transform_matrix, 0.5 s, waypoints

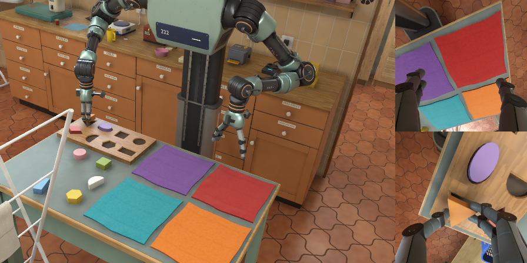R 205 -413 878, 0 0 -100, 87 49 0, 32, tips 0 -28 145, 12 24 146, -12 19 147. L 249 295 999, 11 0 -99, 42 91 5, 126, tips 0 75 145, 12 -74 147, -12 -74 147. Base. Camera 1459 678 1811, -79 -34 -52, -44 89 9
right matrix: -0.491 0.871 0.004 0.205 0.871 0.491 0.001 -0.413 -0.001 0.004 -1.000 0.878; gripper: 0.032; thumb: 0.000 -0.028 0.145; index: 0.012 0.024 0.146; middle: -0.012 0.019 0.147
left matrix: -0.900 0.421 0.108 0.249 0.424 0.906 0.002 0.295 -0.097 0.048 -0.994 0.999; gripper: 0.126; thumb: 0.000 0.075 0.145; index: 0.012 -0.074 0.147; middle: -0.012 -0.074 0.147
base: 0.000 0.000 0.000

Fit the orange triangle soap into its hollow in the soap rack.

right matrix: -0.489 0.872 0.003 0.206 0.872 0.489 0.001 -0.411 0.000 0.003 -1.000 0.869; gripper: 0.017; thumb: 0.000 -0.019 0.143; index: 0.012 0.018 0.145; middle: -0.012 0.012 0.145
left matrix: -0.901 0.421 0.106 0.249 0.424 0.906 0.001 0.295 -0.096 0.046 -0.994 0.999
